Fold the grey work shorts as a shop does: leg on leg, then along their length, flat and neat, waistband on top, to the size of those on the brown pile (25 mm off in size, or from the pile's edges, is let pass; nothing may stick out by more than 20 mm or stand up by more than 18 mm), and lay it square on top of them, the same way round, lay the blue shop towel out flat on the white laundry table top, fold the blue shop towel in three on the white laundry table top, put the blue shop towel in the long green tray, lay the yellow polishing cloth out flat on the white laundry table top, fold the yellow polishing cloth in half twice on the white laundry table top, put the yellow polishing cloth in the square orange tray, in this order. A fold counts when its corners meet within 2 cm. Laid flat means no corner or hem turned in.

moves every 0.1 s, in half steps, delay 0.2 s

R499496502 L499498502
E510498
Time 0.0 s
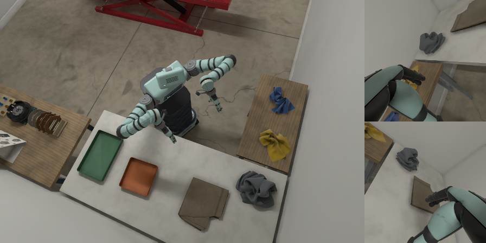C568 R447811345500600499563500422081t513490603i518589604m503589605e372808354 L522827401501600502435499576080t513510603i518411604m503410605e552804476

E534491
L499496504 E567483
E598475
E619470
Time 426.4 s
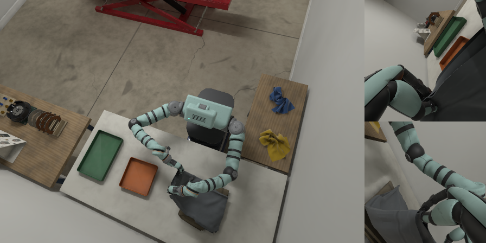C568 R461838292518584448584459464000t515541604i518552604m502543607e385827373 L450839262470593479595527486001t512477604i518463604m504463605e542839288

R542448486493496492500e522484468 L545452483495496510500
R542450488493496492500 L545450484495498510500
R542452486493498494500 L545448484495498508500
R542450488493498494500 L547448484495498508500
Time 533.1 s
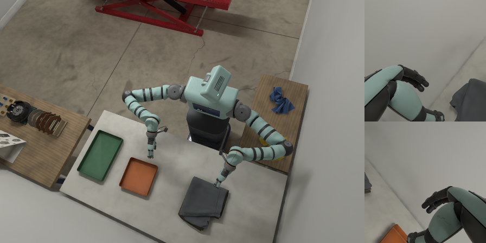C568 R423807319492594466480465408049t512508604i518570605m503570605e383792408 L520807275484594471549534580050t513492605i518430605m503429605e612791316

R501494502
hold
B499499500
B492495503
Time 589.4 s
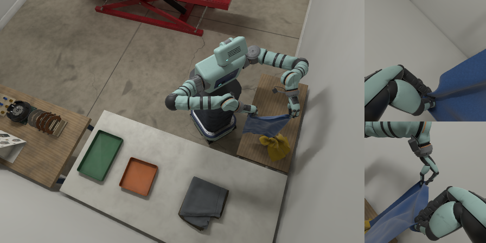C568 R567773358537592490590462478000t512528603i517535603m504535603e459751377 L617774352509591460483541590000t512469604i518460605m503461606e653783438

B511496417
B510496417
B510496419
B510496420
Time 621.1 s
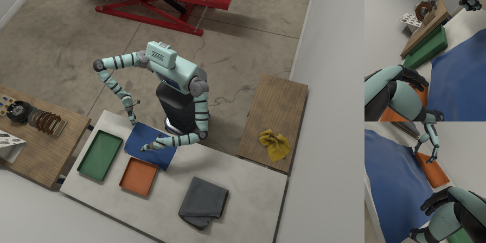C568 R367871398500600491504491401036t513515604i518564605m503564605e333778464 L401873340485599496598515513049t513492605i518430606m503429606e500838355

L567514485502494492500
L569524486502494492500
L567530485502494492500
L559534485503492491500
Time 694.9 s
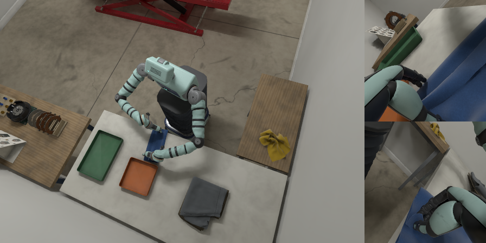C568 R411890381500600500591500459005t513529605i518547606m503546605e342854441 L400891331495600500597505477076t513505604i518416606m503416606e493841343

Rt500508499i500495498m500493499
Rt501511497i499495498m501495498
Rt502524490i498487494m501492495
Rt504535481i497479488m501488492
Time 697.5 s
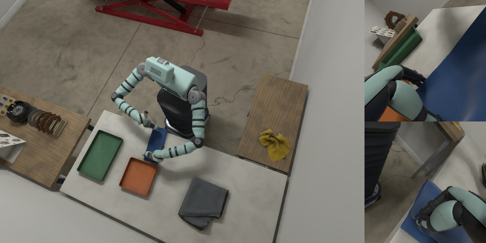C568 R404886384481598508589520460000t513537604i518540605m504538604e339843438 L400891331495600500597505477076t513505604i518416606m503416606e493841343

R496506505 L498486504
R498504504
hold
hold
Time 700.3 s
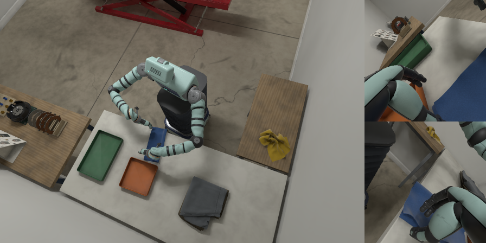C568 R392875387500600500590500456030t513518605i517561606m504561605e330844453 L397875332494600500597505477076t513505604i518416606m503416606e491833341

hold
R503498501t500498500i500502500m500502500 L504496502t500497500i500502500m500502500
R520498494t500497500i500503500m500504500 L518496498t500491500i500508500m500507500
R538500485499498503500m500503500 L533498492t500488500i500511500m500511500
R557502474501496504500 L546502486501500502500t500489500i500510500m500511500
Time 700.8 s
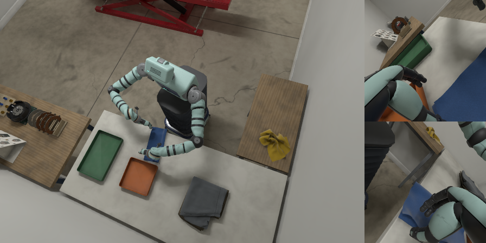C568 R393875387500600500590500456032t513517605i517562606m503562605e330844453 L398874332495600500597505477072t513503605i518418606m503417606e491833341

R569504467502496503500 L554506484502500503500t500489500i500510500m500512500
R567504468501496504500 L552508485t500495500i500509500m500505500
R562502474501496504500 L543510486499500503500t500496500i500503500m500505500
R556502480501496504500 L531512492499500503500t500500499m500502500
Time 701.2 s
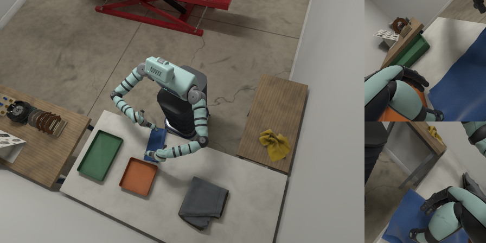C568 R406876380497600501591503459036t512515604i517564606m503564606e337844442 L408876329493600501597507477045t513489605i518431606m503431606e500834342

R548504483499496503500 L524514496501500502500t500491499i500505499m500505499
R538506485499496503500 L514516500501500502500t500499500i500503500m500502500
R530510487 L506516501t500494499i500505499m500503499e500506500
R525520491e519508485 L499518503t500502500i500499500m501500500
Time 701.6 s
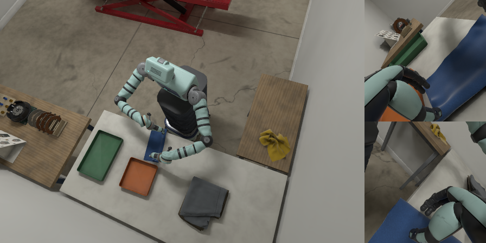C568 R417878375494600502592506462036t512515604i517564606m503564606e346844431 L415879326491600501597509478035t513484604i518436605m503436605e507836343

R517526493 L498520504m500499500
R511524495 L499516503m500499500
R506518498 L499510503
R503508501 L499504503
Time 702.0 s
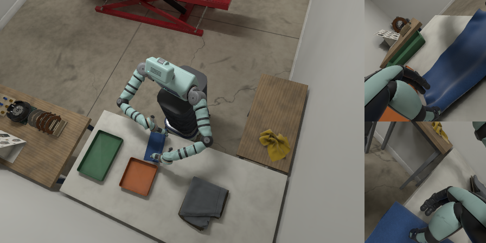C568 R422883372493600502592507462036t512515604i517564606m503564606e351845427 L415884326491600501597509478036t513485604i518436605m504436605e507838343

hold
hold
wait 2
R501504502 L499504503
R501512502 L502512503
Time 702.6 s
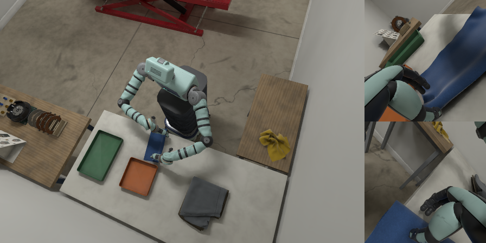C568 R423885371493600502592507462036t512515604i517564606m503564606e352847426 L415886326491600501597509478037t513485604i518436605m503436605e507839343

R501516502 L502518503
R501516502 L502518503
R502514503 L501516502
R501512504 L500512500
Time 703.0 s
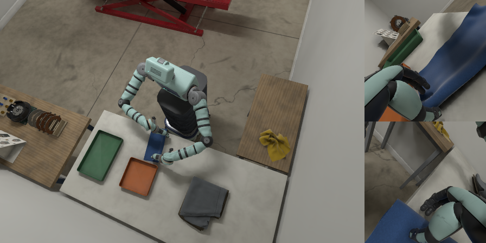C568 R423888371493600502592507462036t512515604i517564606m503564606e352848427 L415889326491600501597509477037t513485604i518436605m503436605e507841344

R499506503 L499506503
R498502501 L499504503
Ri500501500 Lt500500501
hold
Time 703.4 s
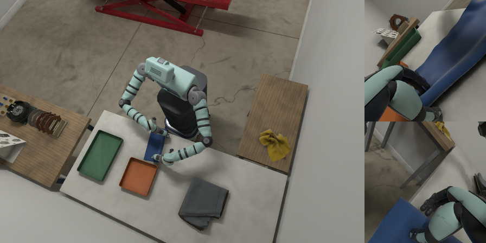C568 R423891371493600502592507462036t512515604i517563606m503564605e353850427 L415891326491600501597509478037t513485604i518436605m503436605e507842344

hold
Rt500501500i500499500m500499500 Li500501500
Rt500505500i500495500m500495500 Lt500495500i500505500m500505500
hold
Rt500505500i500495500m500495500 Lt500495500i500505500
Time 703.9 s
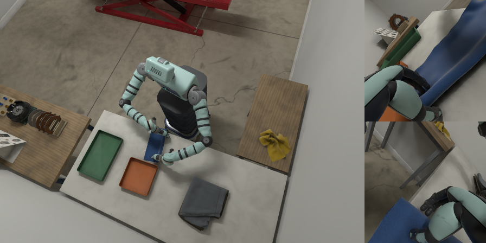C568 R423891371494600501592506462036t513515604i518563605m504563605e353850427 L415891326491600501597509478036t513485605i518437605m503436605e506842344

Rt500504500i500494500m500495500 Lt500495500i500505500m500505500
Rt500504500i500494500m500495500 Lt500495500i500505500
Rt500504500i500493500m500495500 Lt499494500i500505500m500505500
Rt500504500i500493500m500495500 Lt499493499i500505500m500505500
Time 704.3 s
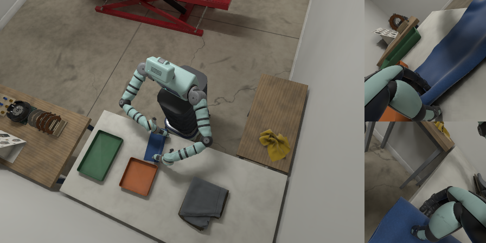C568 R424891371494600501592506462025t513521605i518560606m504557605e353850427 L415891326491600501597509478028t513484605i518443605m504442605e507842344

Rt500504500i500492500m500495500 Lt500492499i500505500m500505500
Rt500505500i500492499m500494500 Lt500492499i500505500m500505500
Rt500505500i500491499m500494500 Li500505500m500505500
Rt500505500i500492499m500494500 Lt500494500i500506500m500505500
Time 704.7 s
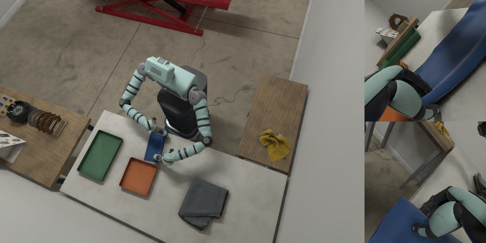C568 R424891371494600502592506462014t513525605i518553606m504550606e353850427 L415891326491600501597509478018t513480605i518449605m504448605e506842344

Ri500493499m500494499 Li500506500m500505500
Rt500502499i500492499m500494499 Lt500494500i500507499m500505500
Ri500492499m500493499 Lt500492499i500508498m500505500
Ri499492498m500493499 Lt500491499m500505500
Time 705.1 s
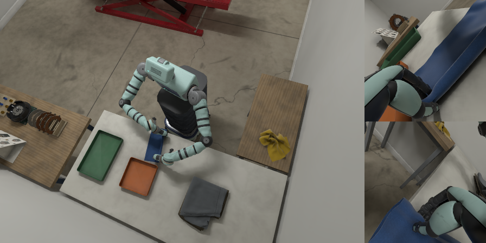C568 R423891371493600502592507462007t512526605i518547606m503545606e353850427 L415891326491600501597509478010t513477605i518454606m504454605e507842344

Rt502511498m500497498 Lt500496499m500505500
Rt503525492i498487494m501494496 Lt500494499i499504499
Rt505536484i497480489m501490493 Lt502480494i498512495m500505497
Rt506535481i497478487m501487492 Lt504467487i497519490m501508495
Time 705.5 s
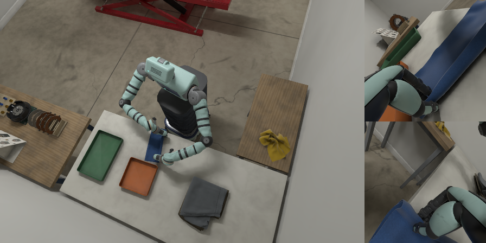C568 R423891371493600502592507462002t511527605i518541605m503541606e353850427 L415891326491600501597509478005t512477605i519458605m503459605e507842344

Lt505462481i496522487m501510494
hold
Ri497478487
R498492504t506534481 L495496503t505463481i496522487
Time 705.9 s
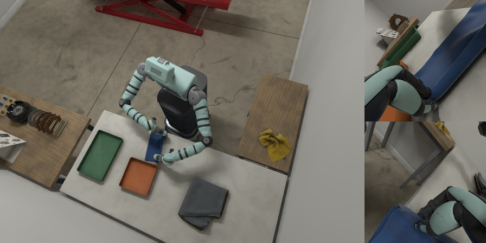C568 R423891371493600502592507462000t512530604i518541605m504543606e353850427 L415891326491600501597509478000t512473605i518461604m505461604e507842344

R496480505 L489484502501502497500
R490466507499502498500i497477487 L485468503m501511494
R484454508 L482454505498502497500
R482452512501502497500 L479450509t505463480
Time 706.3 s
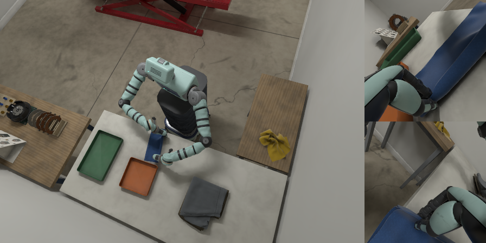C568 R423888371494600502592507462000t511530604i518541605m504543606e352849427 L414890326492600501597508477000t512473605i518461604m504460605e506842344

R481454510499504496500t506535481m501485492 L477450508498502497500
R478458510 L474452508499502496500
R472460509499502498500 L469454508
R472460509499504498500 L463456510499500498500
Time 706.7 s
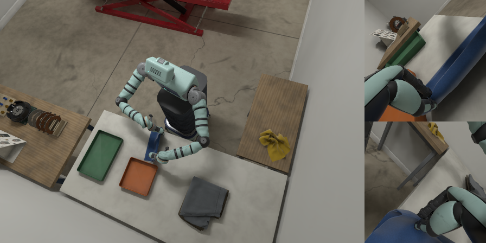C568 R418878373496600501591504460000t511530604i518541605m503543606e348845429 L409879327494600500597506475000t512473605i518461604m503461605e502836342

R474460512501504497500 L460458512499502498500
R474462512501504497500 L463460512498502497500
R474462512499504498500 L464460514
R473460510499504498500 L464458511
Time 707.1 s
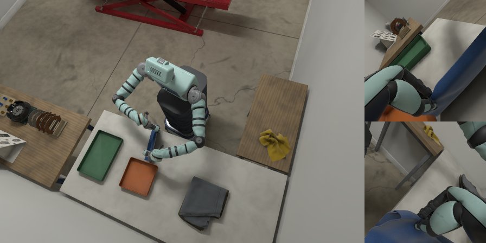C568 R412870374498600500590502457000t511530605i518541605m503543607e343841432 L401871329496600500597504475000t512473605i518461604m503461605e494832341

R470462505 L467456505497500499500
R469462501500502500500 L467458505496502498500
R469460501499504498500 L464460504494500499500
R468460499499504498500 L463462502
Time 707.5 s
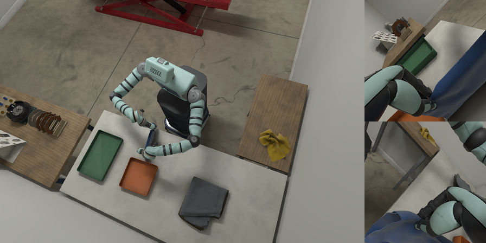C568 R406862376499600500589501455000t511530605i518541605m503543607e339837436 L393862331498600499597502474000t512472605i518461604m503461605e486827341

R469462496500504500500 L466462499496500501500
R468462495500504500500 L465464497494500499500
R469462496500504500500 L464466500494500499500
R467464498500504500500 L462466501494500502500
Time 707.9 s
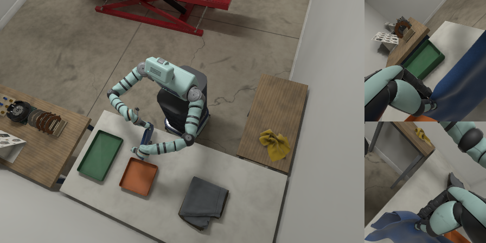C568 R399854375499600499588500452000t511530605i518541605m503543606e336832438 L385854330498600496597500474000t512472605i518461604m503460605e477822342

R466466499 L461468499494500502500
R470472498500502500500 L469474496494500502500
R479482497 L479480497
R489490498 L489486498
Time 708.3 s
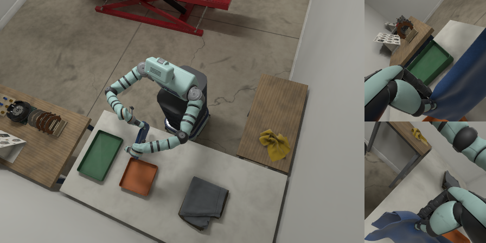C568 R391846374500600499587500450000t511530605i518541605m503543607e334827440 L376848330498600492597499474000t512472605i518461604m503460605e467818345

hold
hold
hold
hold
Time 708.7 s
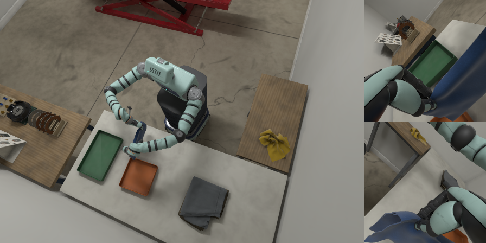C568 R388845373500600500587500450000t511530605i518541605m503543607e333826441 L374846329498600491597500474000t512472605i518461604m503460605e463816347

hold
hold
hold
hold
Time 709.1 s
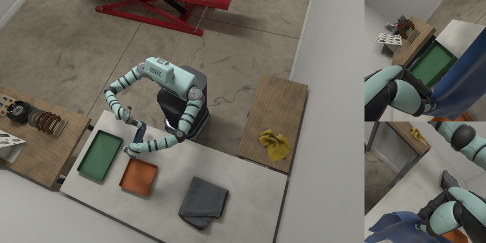C568 R388845373500600500587500450000t511530605i518541605m503543607e333826441 L374846329498600491597500474000t512472605i518461604m503460605e463816347

hold
hold
hold
hold
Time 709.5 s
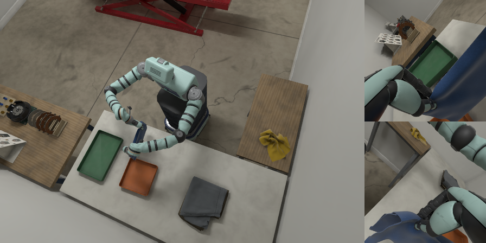C568 R389845373500600500587500450000t511530605i518541605m503543607e333826441 L374846329498600491597500474000t512472605i518461604m503460605e463816347

hold
hold
hold
hold
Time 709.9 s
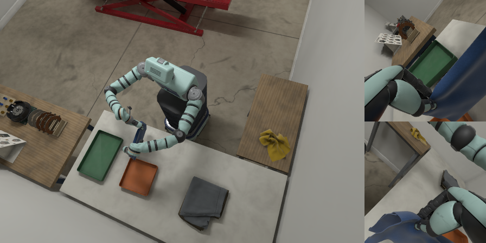C568 R388845373500600500587500450000t511530605i518541605m503543607e333826441 L374846329498600491597500474000t512472605i518461604m503460605e463816347

hold
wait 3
B503495500
B508486500
B514477501
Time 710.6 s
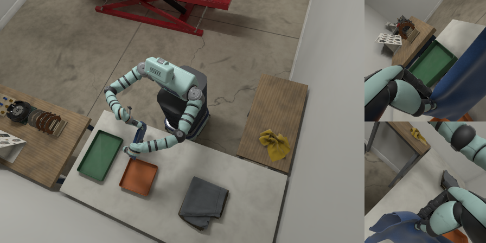C568 R388845373500600500587500450000t511530605i518541605m503543607e333826441 L374846329498600491597500474000t512472605i518461604m503460605e463816347

B519469501
B523461500
B527455500
L501496504498500501500 B530450501
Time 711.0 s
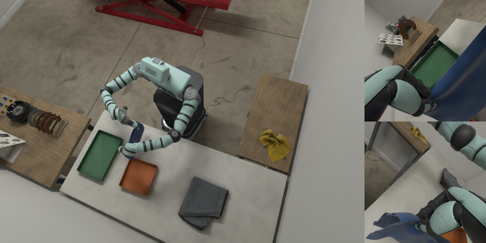C568 R378845374500600500587500450000t511530605i518541605m503543607e322826442 L364846329498600491597500474000t512472605i518461604m503460605e452816348

B532447501
B533445501
B533444501
B532446501
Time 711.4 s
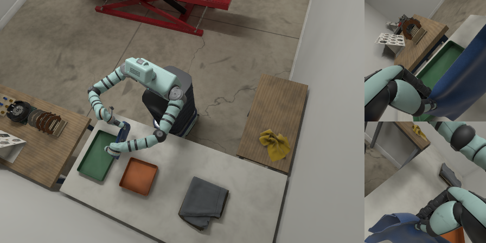C568 R353845375500600500587500450000t511530605i518541605m503543607e297826443 L338846331497599490597500475000t512472605i518461604m503460605e428816349

B530449501
B528454500
B524461500
B519468501
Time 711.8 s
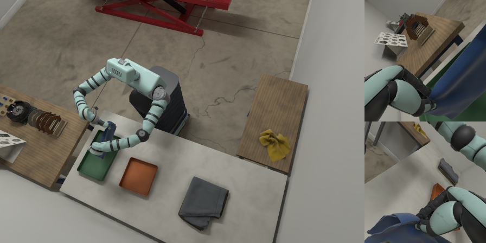C568 R324845376500600500587500451000t511530605i518541605m503543607e269826444 L310846332498599490597500475000t512472605i518461604m503460605e400816350

B514477501
B509486500
hold
hold
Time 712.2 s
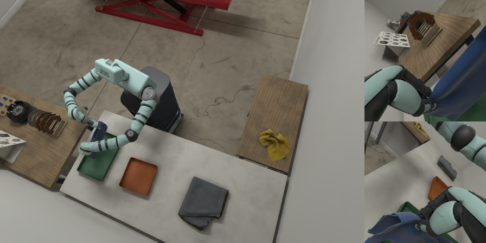C568 R307845377500600499587500451000t511530605i518541605m503543607e252826444 L293846333498599490597500475000t512472605i518461604m503460605e384816351

B500500500
hold
hold
hold
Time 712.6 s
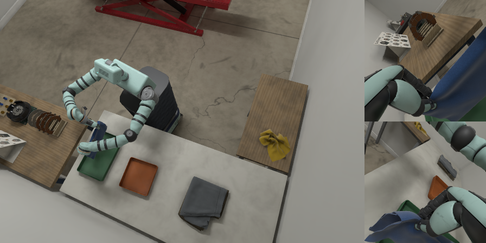C568 R307845377500600500587500451000t511530605i518541605m503543607e250826444 L293846333497599490597500475000t512472605i518461604m503460605e382816351

hold
hold
hold
hold
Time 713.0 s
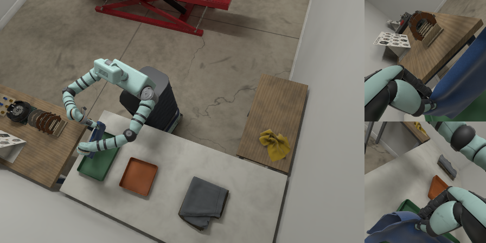C568 R306845377500600500587500451000t511530605i518541605m503543607e250826445 L292846333498600490597500475000t512472605i518461604m503460605e382816351

hold
hold
hold
hold
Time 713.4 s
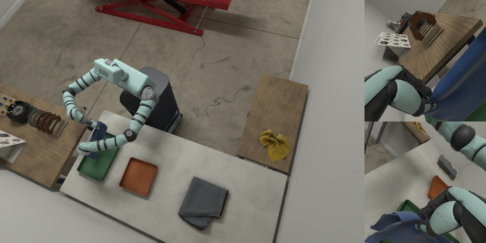C568 R306845377500600500587500451000t511530605i518541605m503543607e250826445 L292846333497599490597500475000t512472605i518461604m503460605e382816351

hold
hold
hold
hold
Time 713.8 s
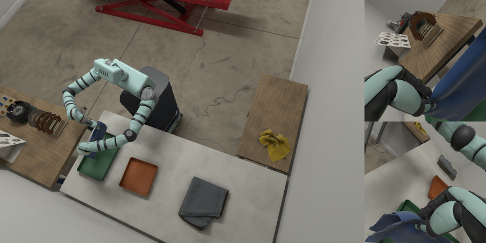C568 R306845377500600500587500451000t511530605i518541605m503543607e250826445 L292846333497599490597500475000t512472605i518461604m503460605e382816351

hold
hold
hold
hold
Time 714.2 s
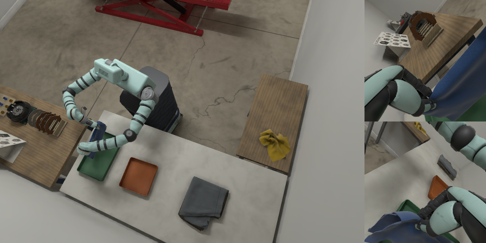C568 R306845377500600500587500451000t511530605i518541605m503543607e250826445 L292846333497599490597500475000t512472605i518461604m503460605e382816351

hold
hold
hold
R490498488 L491498489498500501500
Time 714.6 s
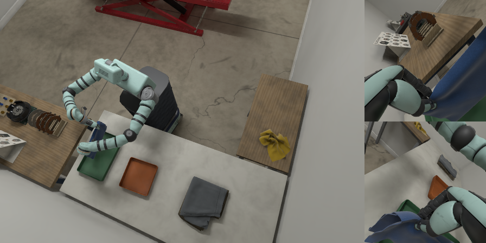C568 R306845377500600500587500451000t511530605i518541605m503543607e250826445 L292846333497599490597500475000t512472605i518461604m503460605e382816351

R478502474 L478498474497498502500
R470508465 L469502463494498502500
R465512461 L464506459492498503500
R467514464498502501500 L467512464493498504500
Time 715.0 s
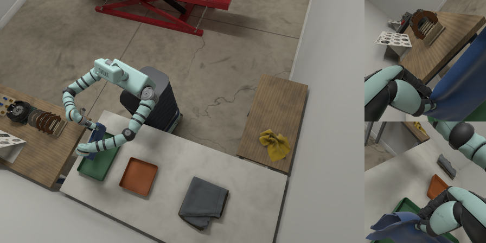C568 R304845374500600500587500451000t511530605i518541605m503543607e251826444 L290846330497599490597501476000t512472605i518461604m503460605e378816353

R474518471i497477487 L475518473492498503500
R484522482e508512490 L490524488492496503500e434492557
R492528488 L497530495494498502500
R498530497 L503526505494498502500
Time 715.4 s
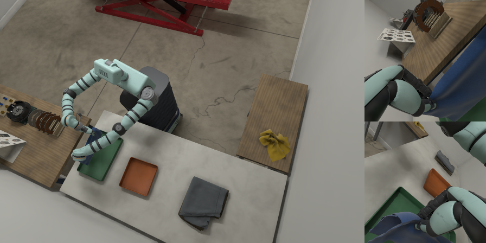C568 R296849366500600499587500450000t511530605i518540605m503543607e252827440 L282849321495599486597501476000t512472605i518461604m503460605e362816363

R501546502 L509528506e495520503
R499526498
hold
hold
